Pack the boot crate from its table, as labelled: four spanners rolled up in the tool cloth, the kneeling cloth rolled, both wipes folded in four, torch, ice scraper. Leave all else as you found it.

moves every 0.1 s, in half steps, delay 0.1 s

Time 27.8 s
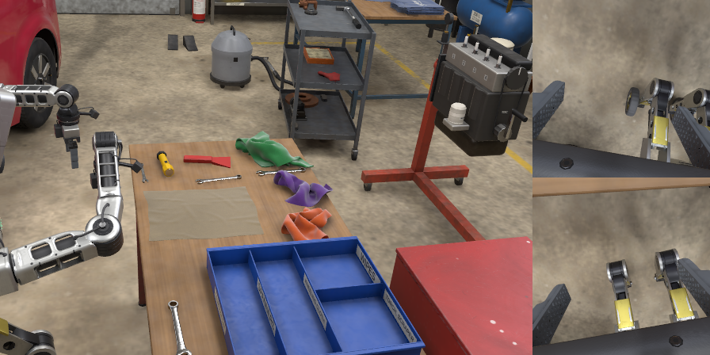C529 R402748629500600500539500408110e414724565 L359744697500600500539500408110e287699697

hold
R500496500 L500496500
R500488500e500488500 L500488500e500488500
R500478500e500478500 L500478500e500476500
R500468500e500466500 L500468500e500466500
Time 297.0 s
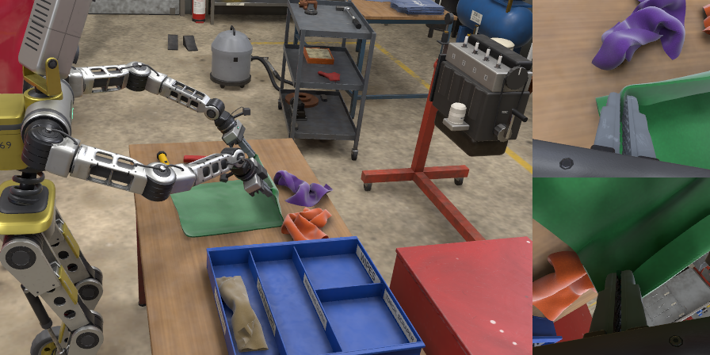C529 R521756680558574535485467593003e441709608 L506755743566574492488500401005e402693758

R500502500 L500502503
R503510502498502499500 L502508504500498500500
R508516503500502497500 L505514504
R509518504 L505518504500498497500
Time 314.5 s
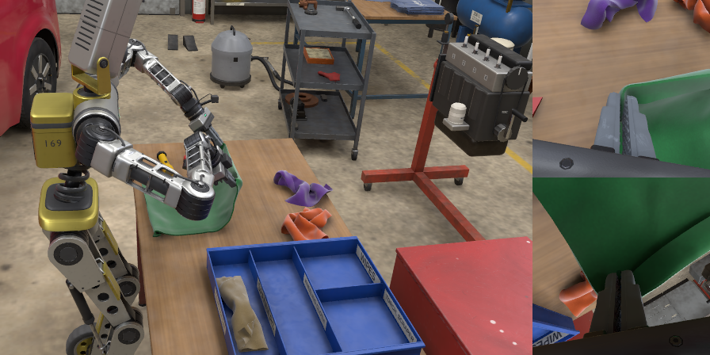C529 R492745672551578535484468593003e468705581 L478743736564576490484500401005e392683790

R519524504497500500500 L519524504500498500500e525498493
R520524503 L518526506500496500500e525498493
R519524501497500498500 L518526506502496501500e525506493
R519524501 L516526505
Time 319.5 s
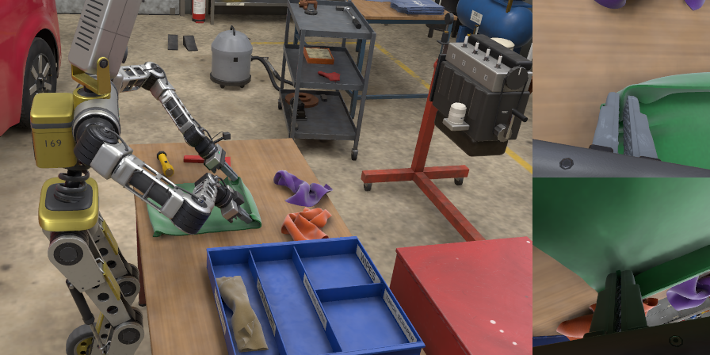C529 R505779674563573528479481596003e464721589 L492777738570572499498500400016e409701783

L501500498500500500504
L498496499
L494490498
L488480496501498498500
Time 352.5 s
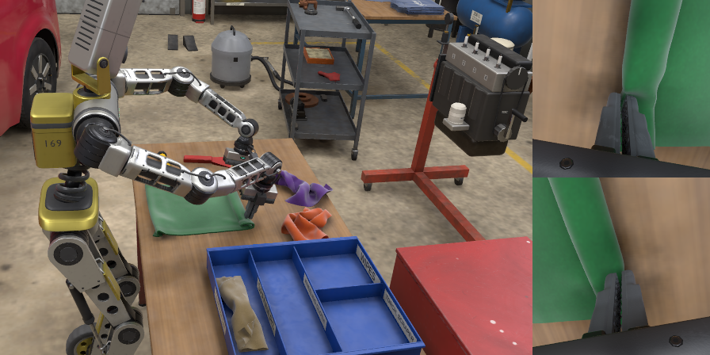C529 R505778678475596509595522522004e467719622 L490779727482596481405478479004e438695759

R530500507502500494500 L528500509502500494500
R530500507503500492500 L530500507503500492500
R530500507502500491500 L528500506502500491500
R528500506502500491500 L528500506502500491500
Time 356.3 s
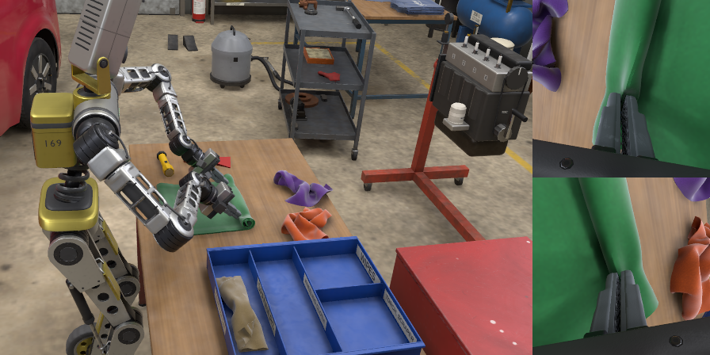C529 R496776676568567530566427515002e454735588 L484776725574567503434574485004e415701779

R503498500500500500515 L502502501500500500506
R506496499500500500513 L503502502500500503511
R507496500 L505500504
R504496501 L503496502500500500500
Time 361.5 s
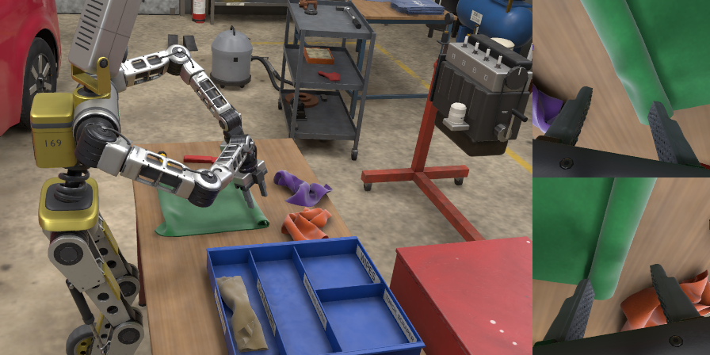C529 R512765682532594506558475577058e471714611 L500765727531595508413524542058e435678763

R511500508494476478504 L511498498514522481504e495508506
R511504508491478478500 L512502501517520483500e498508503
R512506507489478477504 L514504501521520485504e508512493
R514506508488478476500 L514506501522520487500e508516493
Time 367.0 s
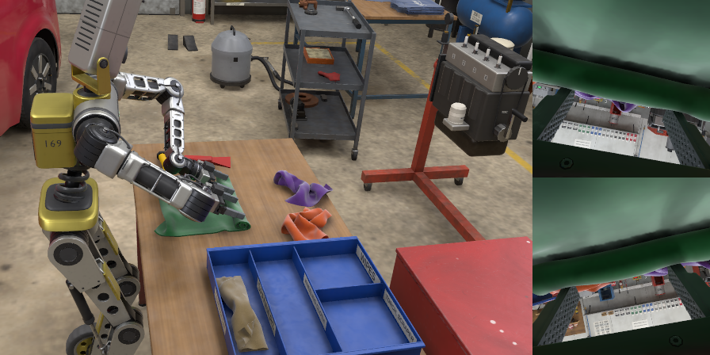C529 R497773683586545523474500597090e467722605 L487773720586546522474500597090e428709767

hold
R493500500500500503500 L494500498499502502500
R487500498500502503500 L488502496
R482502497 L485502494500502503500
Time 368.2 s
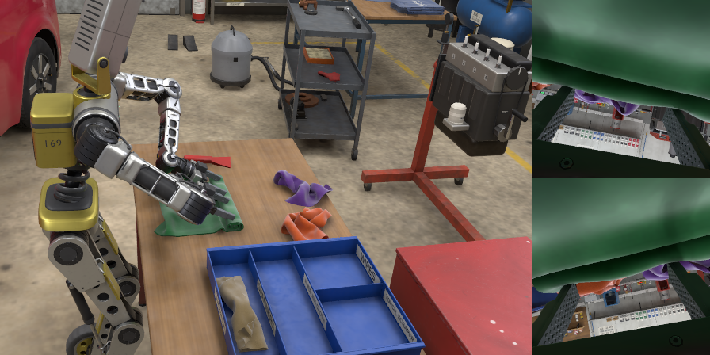C529 R490774681585549521477499597090e465725605 L481774718585548520476501597090e426710768

hold
R506506502498498499500 L506506499
R512510507 L510510500498500499500
R520508507500500497500 L518508503
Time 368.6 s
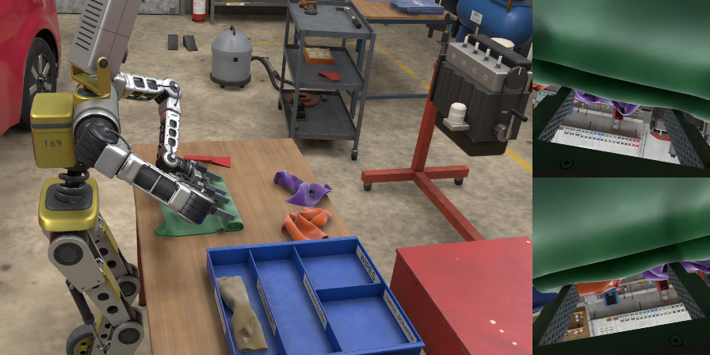C529 R490774681585549521476500597090e465725605 L481774718585548521476500597090e427710768

R524504508 L522502507
R525502506 L524500508
R525500506 L525500506501500498500
R525500506 L525500506
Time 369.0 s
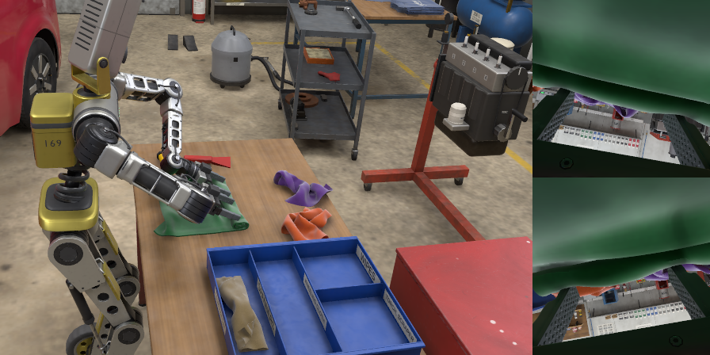C529 R495775683585548521476500597090e466724606 L485775719585548520476501597090e427710767

R525502506501500498500 L525500506
R524502508 L524500508
R521500508 L525498506501500498500
R522500507 L525498506
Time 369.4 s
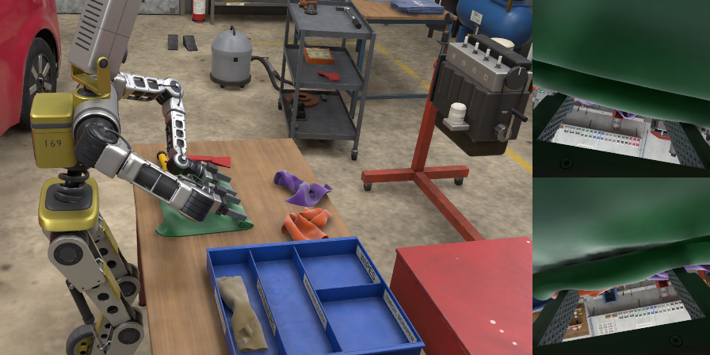C529 R500775684586547521476500597090e466723607 L491775720586547521476500597090e428709767

R524500505501498498500 L525500506e509492494
R524500505 L526500505498500499500
R524500505501500498500 L525500503
R522500507 L524500505501500498500
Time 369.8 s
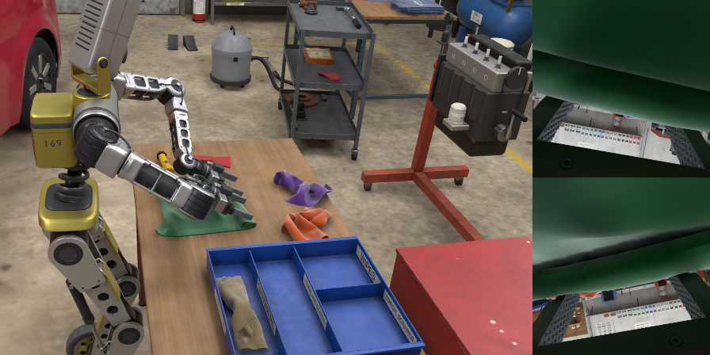C529 R505775685586546522476500597090e467722607 L496775721586546521477500597090e430708766

R522500507 L521500505501500498500
L513500502
hold
R500500500
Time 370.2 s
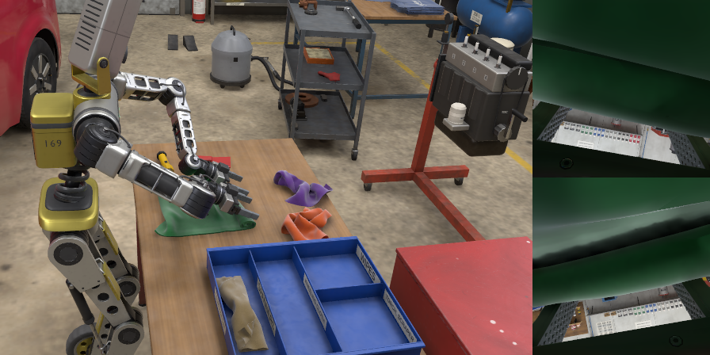C529 R509775686586546521476500597090e467722608 L500775722587546521476500597090e430708765

L500498500
hold
hold
R500484497498500503503 L496486502499500504503
R501468496497502508495 L493472502498502509495
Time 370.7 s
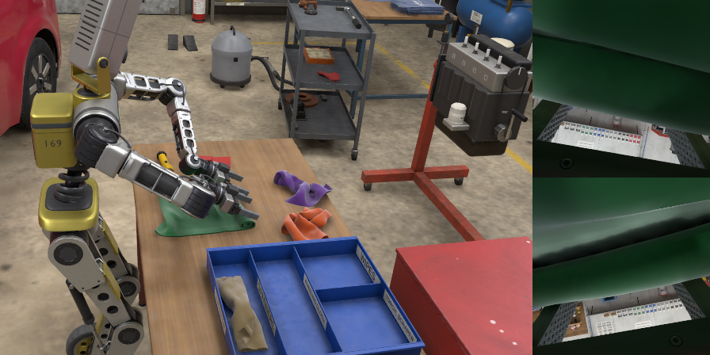C529 R509775686586546521476500597092e467722608 L500775722586546521476500597090e430708765

R501458496497504510500 L492462504497502510500
R500462497499504512491e514470498 L492466504496500512491
R498474496504510515500 L489476505491494513500
R499488492507516520496 L488486503485486514496
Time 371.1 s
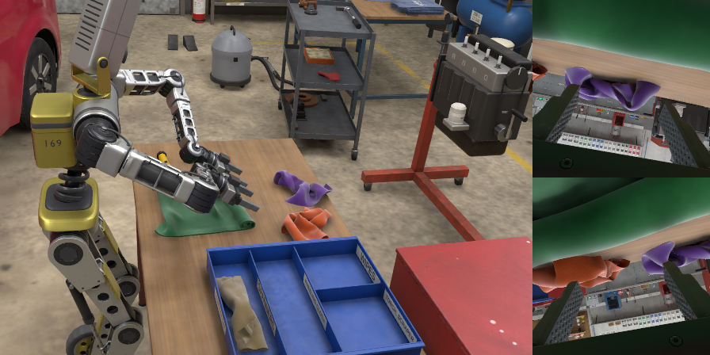C529 R509767685583553519479499598082e469717607 L499767723582553519477501597082e429701768

R497496490509518524500 L488492503479482515500
R498496493511520523496 L488496503478480516496
R495496494512522524500 L488496503478478516500
R495496494512522524496 L488496503478478516496
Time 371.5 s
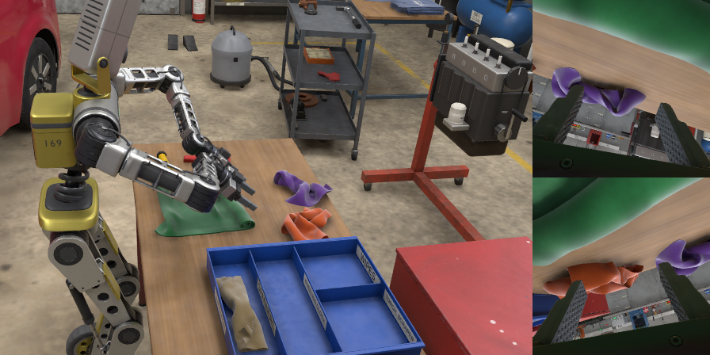C529 R508766684575565512494489599074e470716606 L496766723573565521463511592074e428699770

R496496492512522524500 L488496503478478516500
R496496495512520524496 L489494502478480516497
R496496495512520524500 L489494502479480515500e495488506
R496494495512522524497 L489496502479478515496e498484506
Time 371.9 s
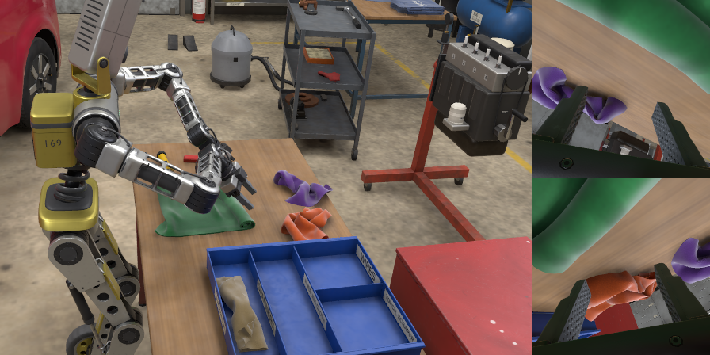C529 R507765683564576508512480597066e470716606 L493765724561577520447520583067e427697772

R495494494512522524500 L489496502477478515500e496490505
R494496495512520524496 L489494502477480515496
R496494495512520524500 L486494502478480516500
R494494495512520524496 L487496501478480516496
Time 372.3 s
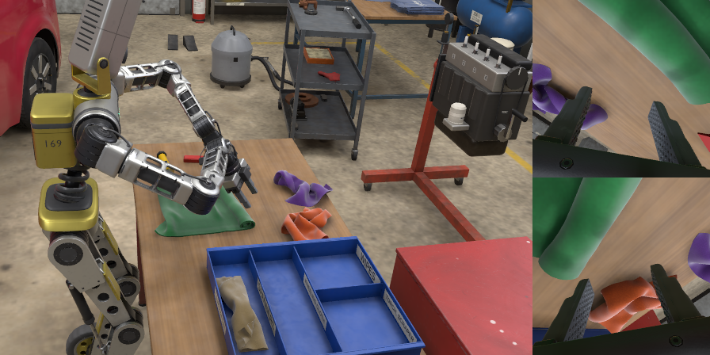C529 R506764681551586507531475592059e470716606 L491764724549586515433526569059e426695773

R494494495511522523500 L487496501478478516500
R495496496511522523500 L486496502480478517500
R495498496508522523500 L488500503483478517500
R499502494503524522495 L490504503487476518495
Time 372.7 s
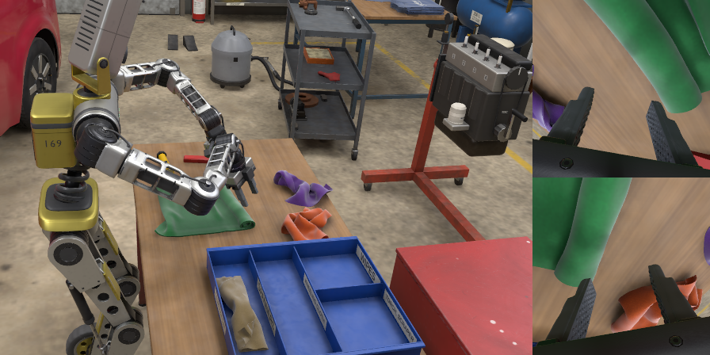C529 R505763680536593507549474583055e469717606 L488763725536593509420526554055e424694774

R499504494502526521500 L492506501489474519500
R499506494502528521500 L493504500489474519500
R498506496502526521500 L490504500489474519500
R498504496502526521495 L490506503490474517496
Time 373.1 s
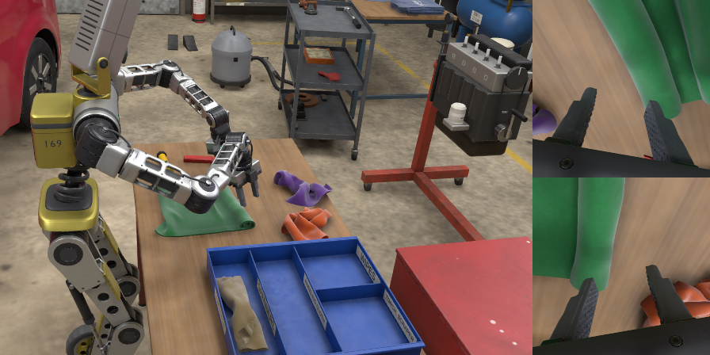C529 R505764679522597503568482571050e469717609 L486764725521598506408518535050e425695773

R497504498502526521500 L492506501490474517500
R497506498502526521500 L493504502489474519497
R498506496502526521500 L493504502489474519500
R497504498502526521496 L493504502489474519500
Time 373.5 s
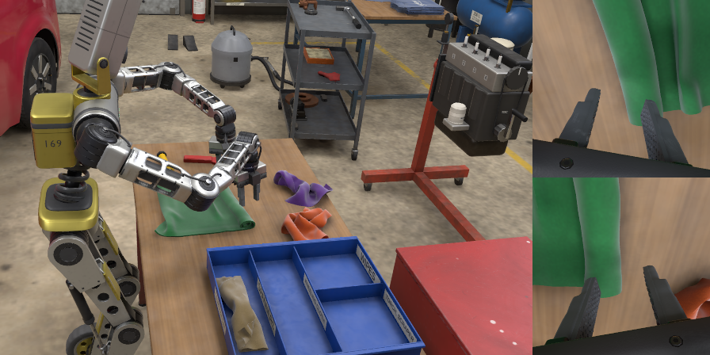C529 R504765679507600502582493556045e469718612 L484765726507600500401507515043e427696772

R498502496502526521500 L492504501489474519500
R498504496502526521497 L492502501487474518496
R497504498502526521500 L493502500488474516500
R497504498502526521500 L493504500489474519497
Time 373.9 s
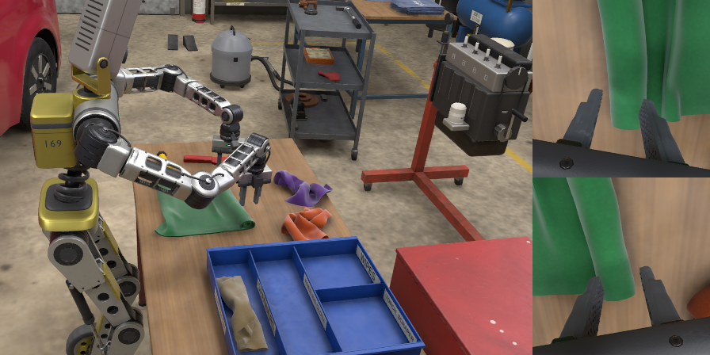C529 R504765678491600504592506539038e469718615 L483765726494599492400494496039e427698771

R500502497502526521500 L494502498489474519500e508500493
R498502499502524521500 L496502499490474517500
R498500499501516513500 L497500500495484511500
R500500500499506504503
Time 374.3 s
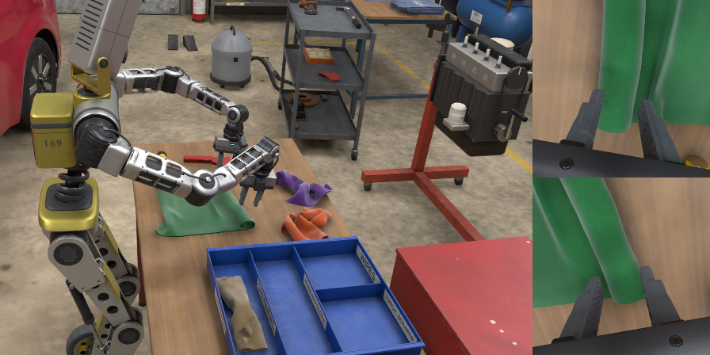C529 R503766677477597509595520522038e469718618 L481766726484597482404480478036e428698770

R500500500500500500500
R500500500500500500496
hold
hold
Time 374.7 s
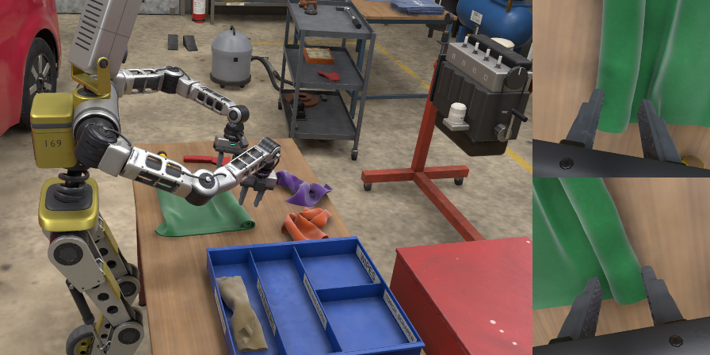C529 R503766677477597509595521521036e469717618 L481766726483597482405479478036e429699770

hold
R502508501 L506510499499500502500
R504518501500498503500 L512520501498500503500
R506524502500498507500 L512524501498500506500
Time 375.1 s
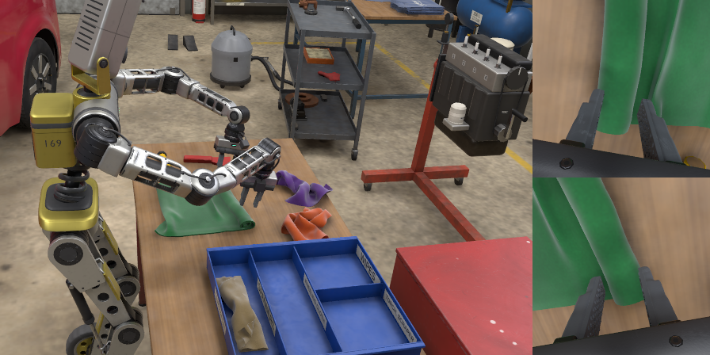C529 R503767678477597509595521521036e468717619 L482767726482597482405478478036e429699769

R508520503500500507500 L510522503498500506500
R508520503499500504500 L512522501499500504500
R509522502499500504500 L512522501499500504500
R504524501 L508522499
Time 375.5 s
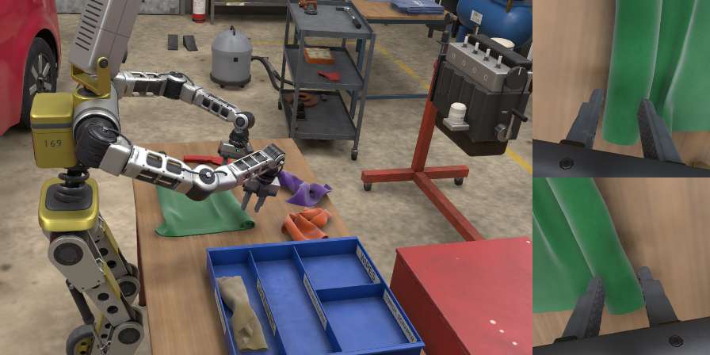C529 R505772678472596508594526522036e468717623 L485772726478596481406474478036e432702765

R500524503499500502500 L504524501500500503500
R496524502 L500524500
R497522500 L497524498500500500500
R497522498 L496524499
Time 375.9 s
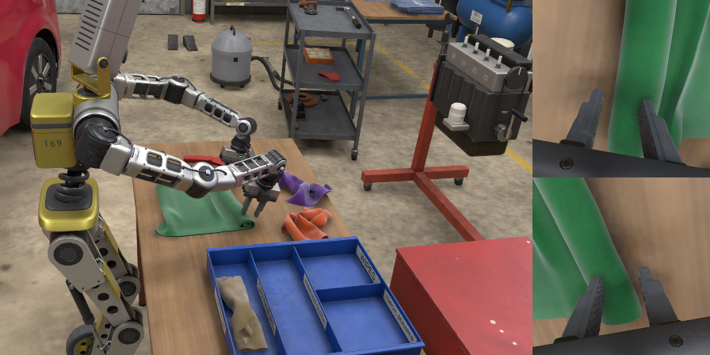C529 R505777678470595508594527522036e467717627 L485777726476595481406472478036e434705762

R494522498 L496522499
R496516499 L497516500
R498510499
hold
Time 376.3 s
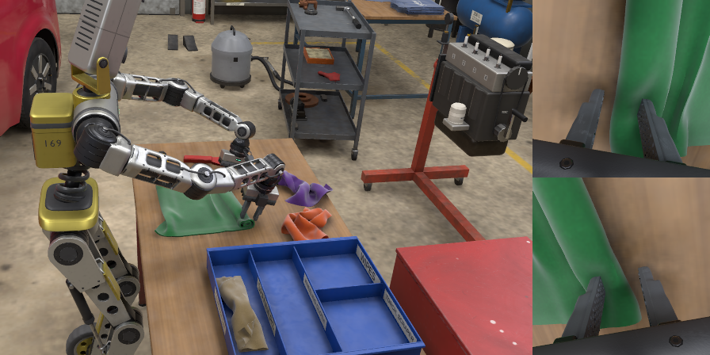C529 R504779678470595508594527522036e466718627 L485780726477595480406473479036e433707762

hold
R495508496500500500493 L492504501500500500493
R494508495500502500486 L486504502502500501486
R492508494 L485504504
R492506494500500500490 L488504503502500501490
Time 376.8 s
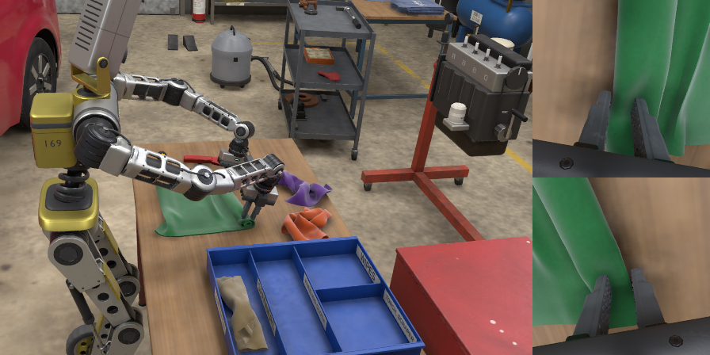C529 R503780678470595508594527521022e466719626 L483780726477595480406472479022e433707763

R492506494499500502490 L489502502500500500490
R492504494499500502495 L490502500500500500495
R491504496 L490502500
R491504496 L490502500
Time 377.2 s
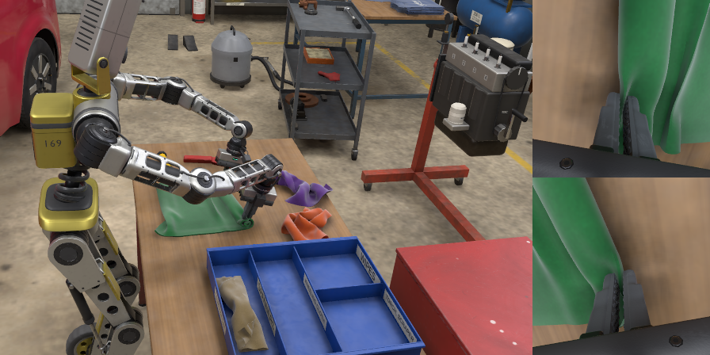C529 R502779678470595508594528521007e466720624 L482780726477595480406473478006e431706764

R494502495 L493502500
hold
hold
hold
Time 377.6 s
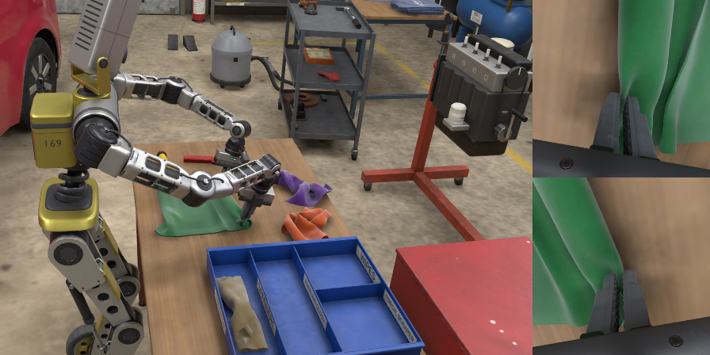C529 R501779677470595508594528521007e466721622 L481779725477595480406473479006e431706765

hold
R498504499
L496502502
hold
hold
L499504502
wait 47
R503500500499500494500 L508500503501500498500
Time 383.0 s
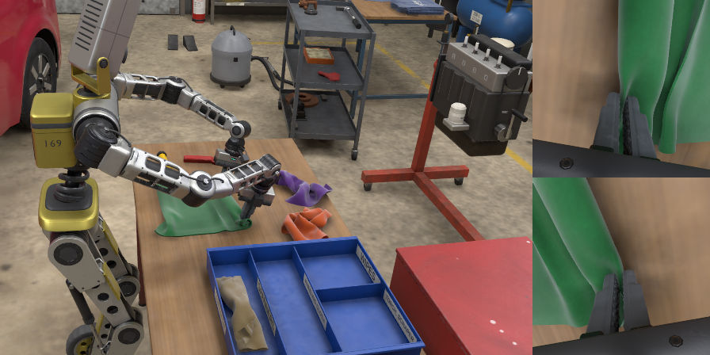C529 R501779677470595508594528521007e466721622 L480779725477595480406473479006e431706765

R509496502500500490500 L518498506
R516498502502500491500 L525498506502500497500
R520500503502500494500 L528498506502500497500
R519500504501500496500 L528496506502500497500
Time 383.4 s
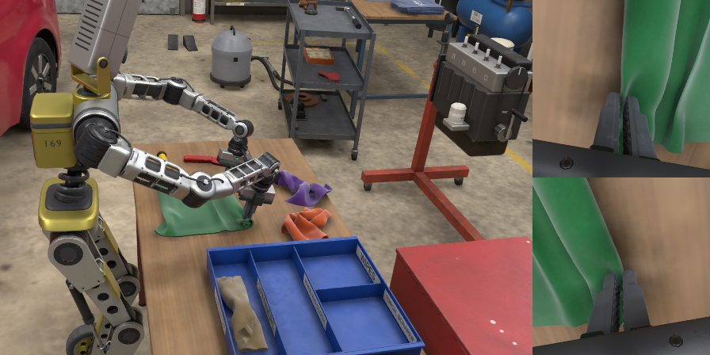C529 R503779678475596509595523522006e466721621 L484779726478596481406474478006e432706764

R518500506501500496500 L528496509501500496500
R518500506501500496500 L530498507502500494500
R519500504501500496500 L530500507502500494500e512492487
R519500504501500496500 L529500504502500494500
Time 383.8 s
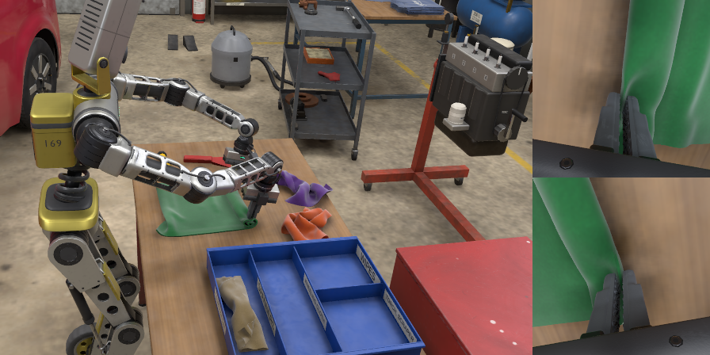C529 R507779679478597509596520522006e467719624 L490778728481597482405477478006e435706760

R519500504502500494500 L530500507503500492500
R518500506502500494500 L530500507502500491500
R516500505501500496500 L528500506500500493500
R516500505501500496500 L528502506502500494500
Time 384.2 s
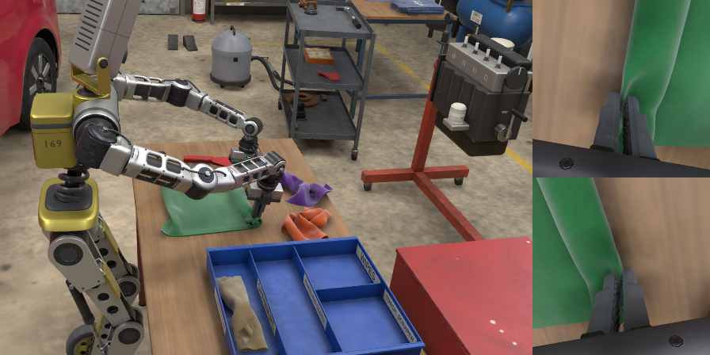C529 R511778679481598510596516522006e467717626 L496778729486598483404483478006e437705757

R518502503501500496500 L528502506502500494500
R512502501501500496500 L519500504502500494500
hold
hold
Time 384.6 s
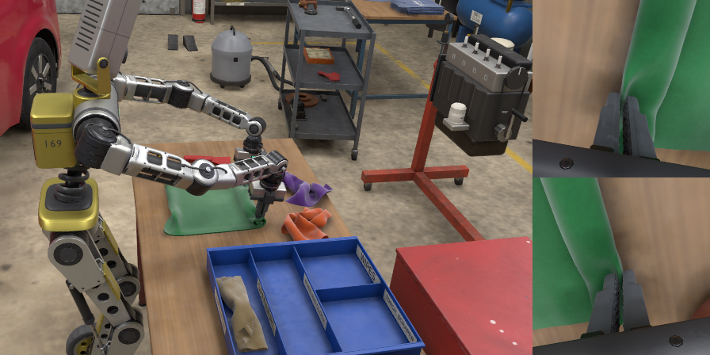C529 R513778680484598510597514522006e467716629 L501778729490598484403486478006e439705754

hold
R500492500503500490500 L499492502503500490500
R497482500507500478500e505524432 L497484500505500476500
R494478498509500472500 L496478499507500470500
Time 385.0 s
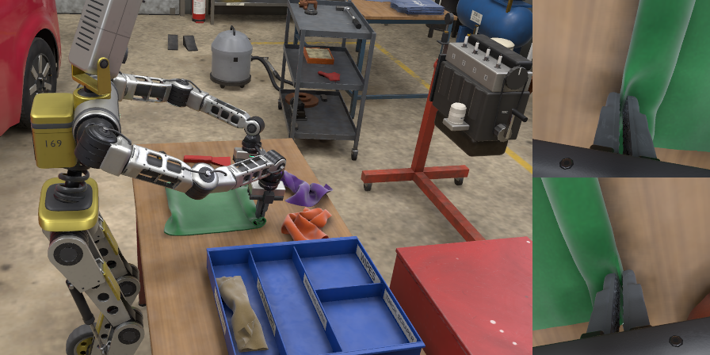C529 R513777680489599511597508522006e467717626 L501777730495599485403492478006e438705756

R490482497507500473495 L494480498506500472495
R490486497506500475500 L490484497505500474500
R487486498506500475500 L485488497505500474500
R485486497506500475500 L484488495506500475500
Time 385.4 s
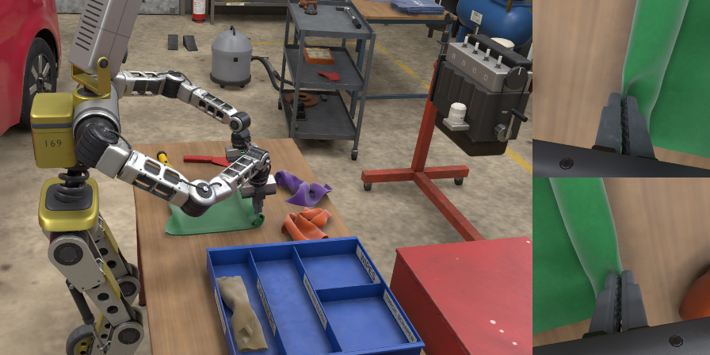C529 R511774679509598516597488522004e467722612 L499773729516598489403513478004e430702767

R484488495506500475500 L484488495506500475500e470484530
R482490497507500478500 L484490495505500476500e470488528
R481492496505500479500 L481494496505500479500
R481494496505500479500 L479498495504500481500
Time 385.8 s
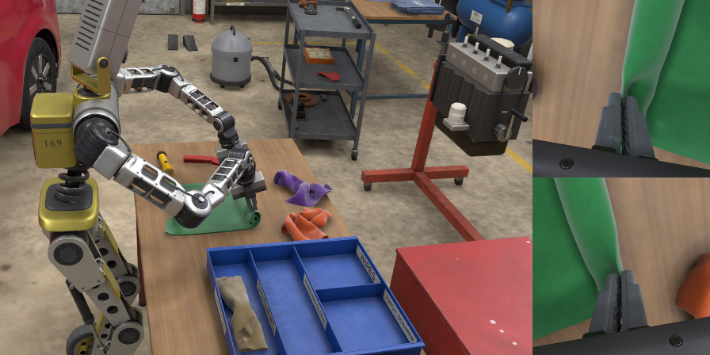C529 R508771679526594520593470521004e465725603 L495771728533594493407531479004e423699774

R479498495505500479500 L481498496505500479500
R480498493504500481500 L481498496505500479500
R481498496504500481500 L480500497504500481500
R480500497504500481500 L480502497504500481500
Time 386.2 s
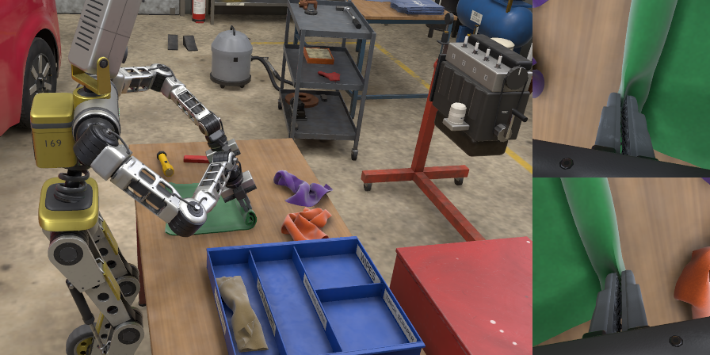C529 R503770677540589523588456520004e462728596 L491770727546589496413545480004e418701778

R479504495503500482500 L481502496505500484500
R482506494505500484500 L480504493505500484500
R482508494503500485500 L482506494503500485500
R482506494503500485500 L482506494503500485500
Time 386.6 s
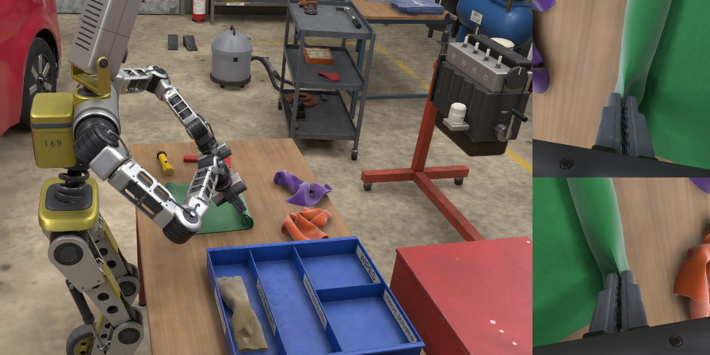C529 R499771677551582526581445518004e459731592 L487771726557582499419556481004e413703780

R479506495503500485500 L480504493503500485500
R481506496503500485500 L479506495503500485500
R479508495503500485500 L480508497503500485500
R481510496504500488500 L481510496504500488500
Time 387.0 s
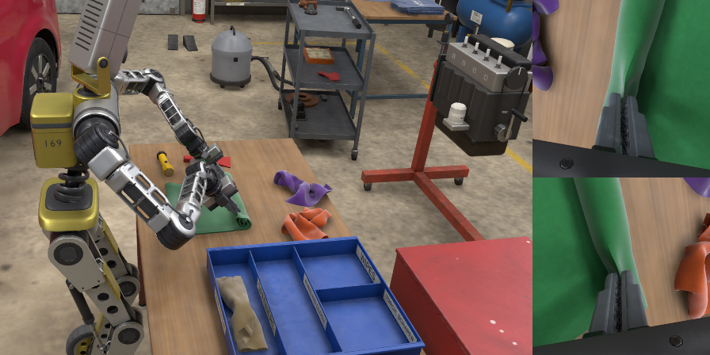C529 R495772676559576528575436517004e455734589 L483772725565576500425564483004e409707781

R481514496503500490500 L482512494503500490500
R482514497502500491500 L482512497502500491500
R481514496502500491500 L481514496502500491500
R481514496502500491500 L482514494503500492500
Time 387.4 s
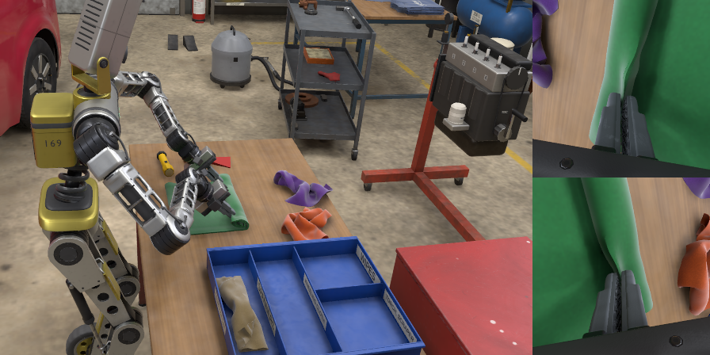C529 R491775675564571529570430516004e452737587 L479775724570571501430570484004e406710782

R482512494502500491500 L484512495503500492500
R488506496 L490508497502500494500
L496504499
hold
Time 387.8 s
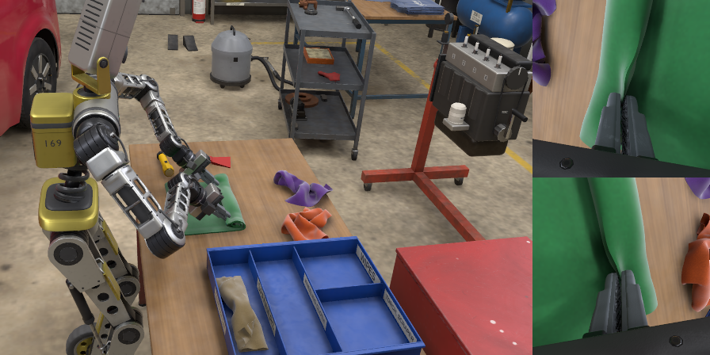C529 R487777674567568529567427515004e449739586 L476777724574568503433573485004e403713781

R502502501
hold
R500500500
R496502499 L496502499
R490504497 L491502498
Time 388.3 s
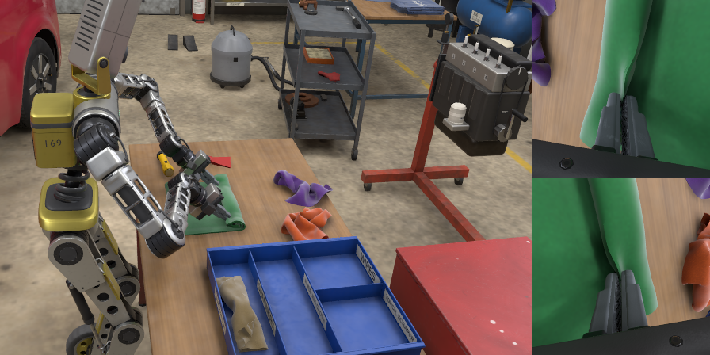C529 R488777674567568529567427515004e449739586 L476777724573568503433573485004e403713781

R487506498 L490504500
R487506501501500498500 L490506500500500497500
R492504501
hold
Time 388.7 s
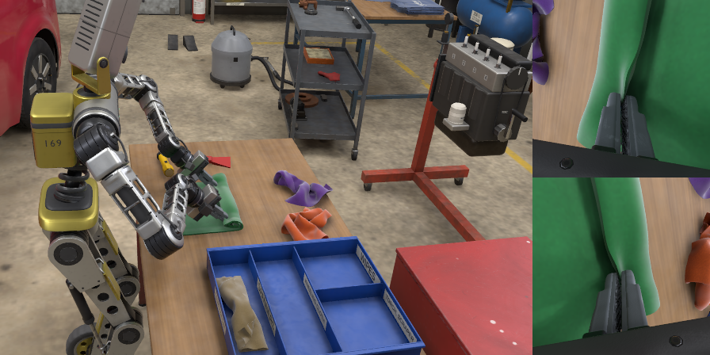C529 R485778674568567530566427515004e447740586 L474778723574567503434573485004e402714782

hold
hold
L500500500500500500500
R500500500499500502515 L500498500500500500514
R501498496499500502507 L503496500500500500506e507492500
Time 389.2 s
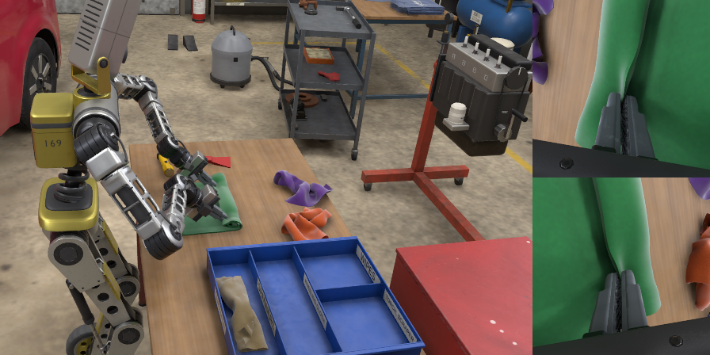C529 R485778674568567530566427515004e447740586 L474778723574567502434573485004e402714782

R504496495 L504494501
R504496495 L504494501500500500505
R504494501502498501504 L502496501
R498492499 L497492500
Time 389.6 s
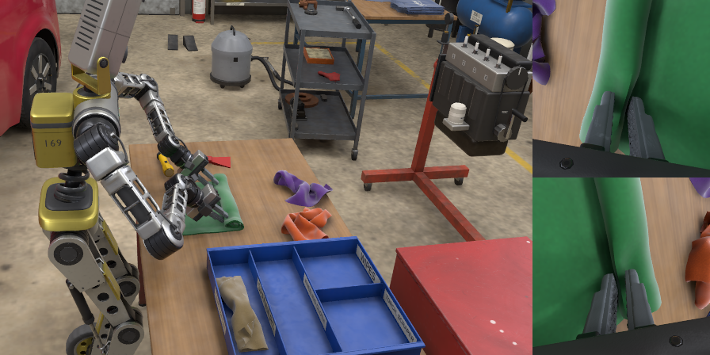C529 R485777673567568530567427515011e447740585 L474777724574567502434573485016e403713782

R492490497500500500500 L490490500500500500497
R489488495 L486488499
R488488496 L486488499
R492492497 L492492501
